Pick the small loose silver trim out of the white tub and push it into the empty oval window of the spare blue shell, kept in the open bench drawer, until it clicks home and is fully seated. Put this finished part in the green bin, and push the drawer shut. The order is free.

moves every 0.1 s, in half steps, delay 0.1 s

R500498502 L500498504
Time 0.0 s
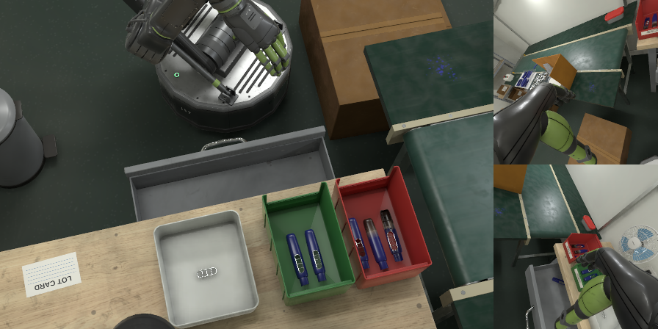C568 R508792434499600501585501447096t515488623i521606624m504606625r487607622l472604602e447806450 L552783528500600501415500553096t515512623i521394624m504394625r487393622l472396602e568771598

Rm500498500
Ri498500500m500481499r500489501l500498501
Ri496500500m500456485r500458494l502476507
Ri495500500m502445462r502437467l506446496
Rm502460456r503450448l507439468
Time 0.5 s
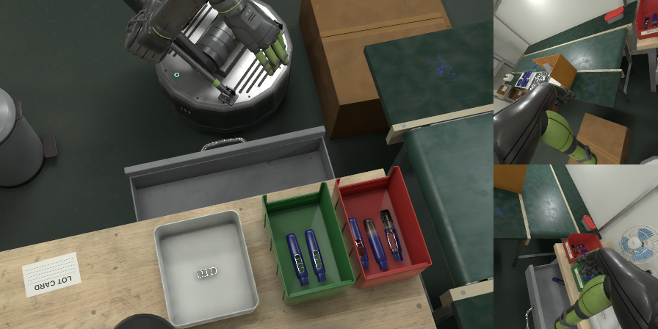C568 R508792434499600501585501447086t515488623i518605624m504572617r487576620l473589608e447806450 L552783528500600501415500553096t515512623i521394624m504394625r487393622l472396602e568771598

Ri498500500l505462455
Rl501489465
Rm500499494l500500486
Rt500501500m500500495r500500495l500501494
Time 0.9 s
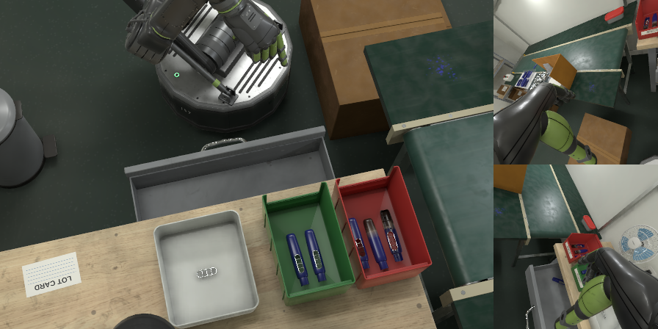C568 R508792434499600501585501447072t515488623i515605624m506543578r490540571l478538563e447806450 L552783528500600501415500553096t515512623i521394624m504394625r487393622l472396602e568771598

R500504500500504500500
R502516496500510498500t500503501i500499500e476508502
R506538486502520494500i500497501
R506562476502532492500t500503501i500496501 L498498502
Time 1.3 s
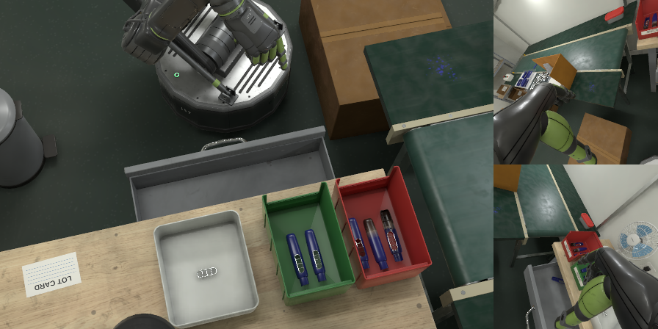C568 R508795433501600501582500443069t515490624i515604624m506544574r490540566l478539560e445806451 L552783528500600501415500553096t515512623i521394624m504394625r487393622l472396602e568771598

R510586466502542490500t500506501i500493502
R512600460502548486500t500510502i500489502m500500498r500501498l500501498
R514608458502552486500t500505500i500495500m501500500r500501500l501500500
R514608460500554486500t499500500i499500500
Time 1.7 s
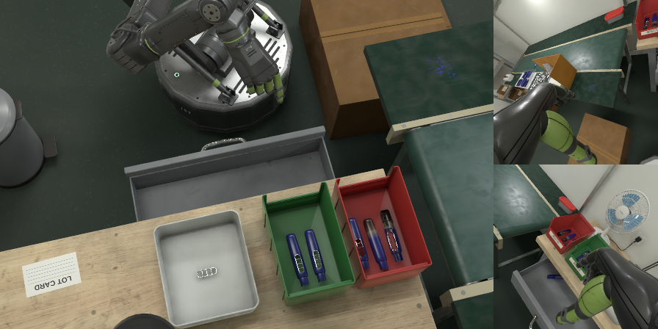C568 R511815425509600501558495419056t515498625i516595626m506544573r490540565l478539559e435816451 L552783528500600501415500553096t515512623i521394624m504394625r487393622l472396602e568771598

R514608460498554486500t500503500i500497500m500500499r500500499l500500499
R514608460496552486500t500503499i500497499m500500501r500499500l499500500
R514608460494552486500t500508499i500493499l500500501
R516608460494554486500t500502500i500499500m500500501r499500500l501500500
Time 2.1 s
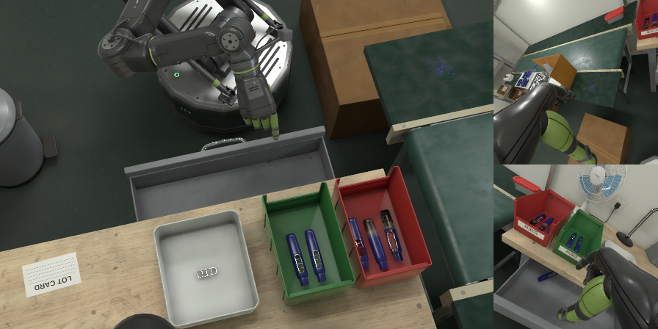C568 R514840415518598494521490403051t515501625i515591626m506543574r490540566l478539559e429823452 L552783528500600501415500553096t515512623i521394624m504394625r487393622l472396602e568771598

R516608462494552488500t500503500i500495500r500501500l501500500
R516606464492548490500t500504500i500495500e536514486
R512602470492540492500t500503500i500497500
R510596478494532494500t500503500i500497500
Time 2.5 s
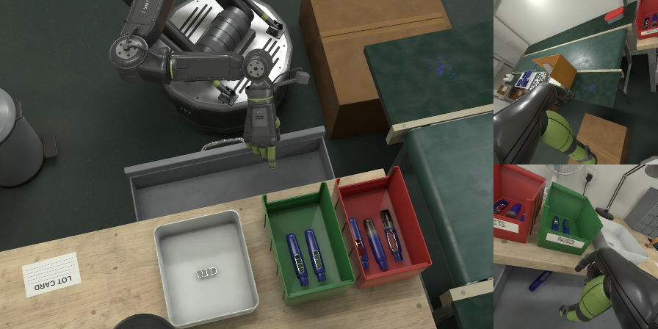C568 R517864406522596481482484403043t515506625i515586625m506544574r490540566l479539559e434827451 L552783528500600501415500553096t515512623i521394624m504394625r487393622l472396602e568771598

R504590490496520496500t500503500
R500580502
R496562518t500501500i500498500
R494544534t500506500i500492500m500500498r500500499l500500499
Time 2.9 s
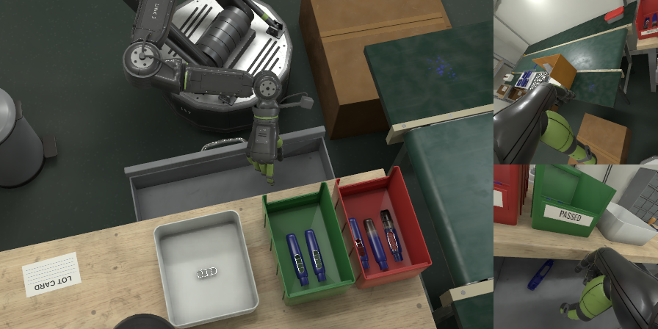C568 R518885404521595476470483406039t515509625i515583625m506544574r490540566l479539559e440832449 L552783528500600501415500553096t515512623i521394624m504394625r487393622l472396602e568771598

R490526550t500502500i500497500m500500499r499500500l499500500
R486510562500502500500t500500499i500502500m500500501l500500501
R484500570t500498500m500500501r500500501l500500501
R484500580t497493500m500500501
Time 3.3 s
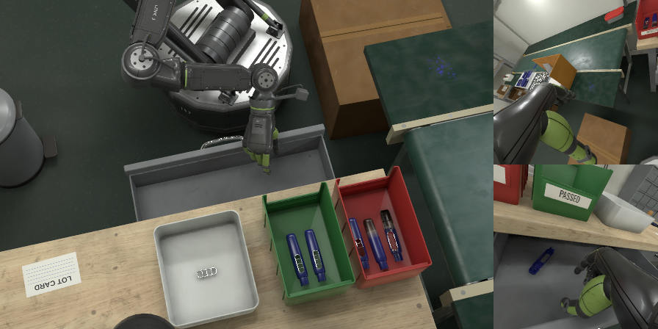C568 R515889414521595475469482407030t517517624i515581626m506544574r490540566l478539560e438833450 L552783528500600501415500553096t515512623i521394624m504394625r487393622l472396602e568771598

R484500580t497491500
R484500578t498492500
R486500578t498492499
R486500578
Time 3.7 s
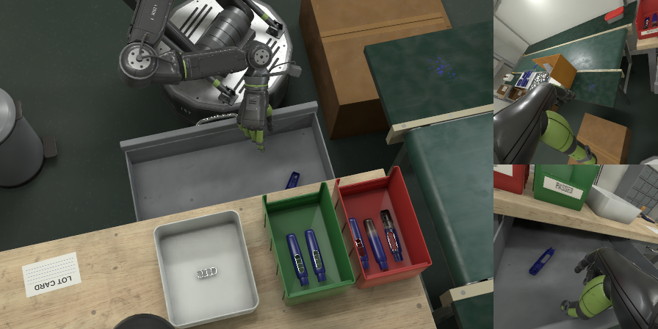C568 R511889433521595475469483406036t515512625i515583626m506544574r490540566l478539560e437834450 L552783528500600501415500553096t515512623i521394624m504394625r487393622l472396602e568771598

R486500572t499493499
R488500564
R490500550
R494498534
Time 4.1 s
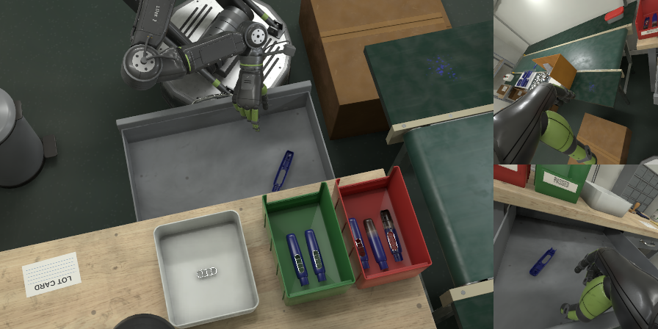C568 R508889446521595476470483406041t515508624i515583626m506544574r490540566l478539560e439836450 L552783528500600501415500553096t515512623i521394624m504394625r487393622l472396602e568771598

R498498518
R500498508t500499500
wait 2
Rt499499500
R500490500t499500500
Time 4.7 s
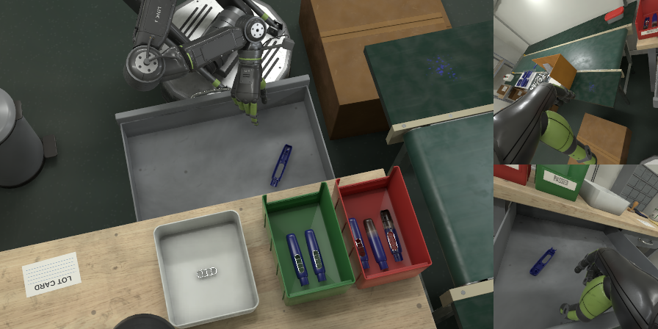C568 R508889448521595476470483406040t515508624i515583626m506544574r490540566l478539560e440836450 L552783528500600501415500553096t515512623i521394624m504394625r487393622l472396602e568771598

R500478494
R496460486t500501500
R492444476500504498500t501500500i500502500
R484434460498514496500
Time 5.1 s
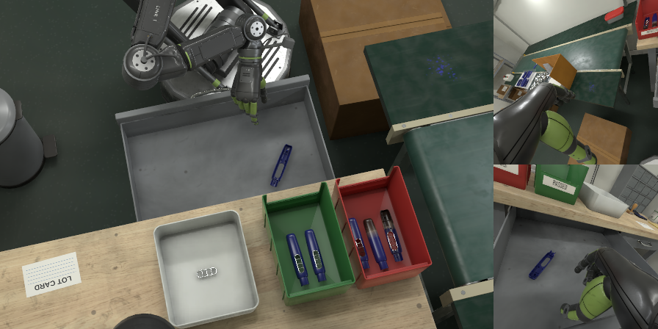C568 R508885446521595476470483406040t514508624i515583626m506544574r490540566l478539560e438834450 L552783528500600501415500553096t515512623i521394624m504394625r487393622l472396602e568771598

R472434442498522494500t501497500i500505500
R462438426498532490500t500497500
R454440416496540488500t500495500i500506500
R450442412494544488500
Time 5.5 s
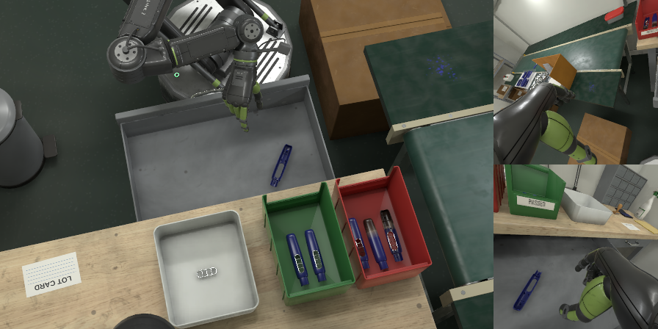C568 R501869431521593470450484415045t515506624i515588626m506544574r490540566l478539560e428828452 L552783528500600501415500553096t515512623i521394624m504394625r487393622l472396602e568771598

R450444410492546488500t500494500i500505500
R450446408492546488500
R450450408492546490500t500494500i500505500
R452456404492548490500i500504500
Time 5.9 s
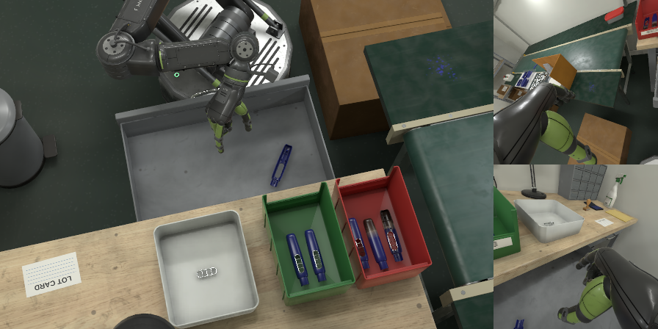C568 R489858410517590459423487438054t515500624i515594626m506544574r490540566l478539560e427827453 L552783528500600501415500553096t515512623i521394624m504394625r487393622l472396602e568771598

R456464400492550488500t500495500i500505500e528494490 Le498500496
R460474396494550488500t500495500i500504500e540494486
R462480396494550488500t500495500i500505499e556496484
R468490400494548490500t500496499
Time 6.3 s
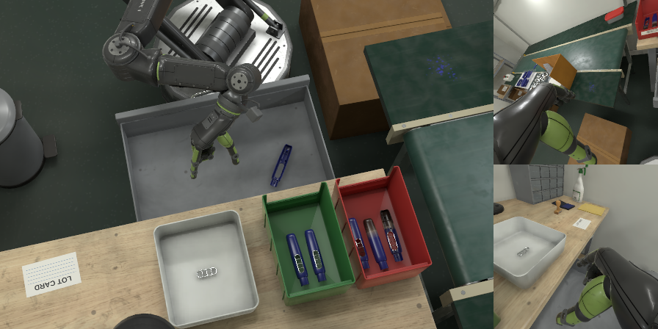C568 R480851390509587452406491467063t515494624i515600625m506544574r490540566l478539560e432826451 L552783528500600501415500553096t515512623i521394624m504394625r487393622l472396602e568771598

R474498406494546490500t500496499i500504499
R482504420496538492500e584484488 Le498500500
R488506434496530496500i500503499e586474494
R492502456496520498500
